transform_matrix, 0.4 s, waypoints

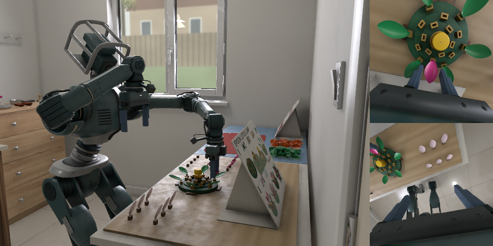R 377 -178 295, 0 0 -100, 0 -100 0, 110. L 568 79 77, 1 1 -100, -16 99 1, 41. Base. Camera 1065 -1068 496, -48 86 -17, 88 48 0
right matrix: 1.000 0.000 0.000 0.377 0.000 -1.000 0.000 -0.178 0.000 0.000 -1.000 0.295; gripper: 0.110
left matrix: -0.987 -0.160 0.005 0.568 -0.160 0.987 0.010 0.079 -0.007 0.009 -1.000 0.077; gripper: 0.041
base: 0.000 0.000 0.000

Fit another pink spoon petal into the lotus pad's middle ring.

left matrix: -0.987 -0.159 0.003 0.565 -0.159 0.987 0.007 0.109 -0.004 0.007 -1.000 0.106
